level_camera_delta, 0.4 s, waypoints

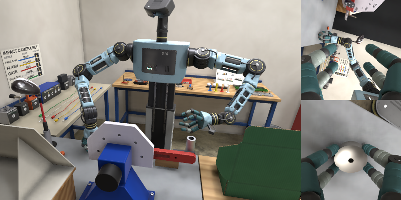R -298 694 905, 0 100 0, 95 0 30, 36, tips 19 -26 130, 19 26 131, -19 28 131, -19 -27 131. L 180 462 822, -99 5 -14, -2 -96 -26, 47, tips 19 31 131, 19 -32 131, -19 -31 131, -19 31 131. Base. Camera 1513, 2 39 92, 100 -4 0

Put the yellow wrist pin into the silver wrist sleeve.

R500500500500499500484t499509498i500486497m500484496r500514496 L484526507457548461499t500500500i500500500m500500500r500500500 B500500500
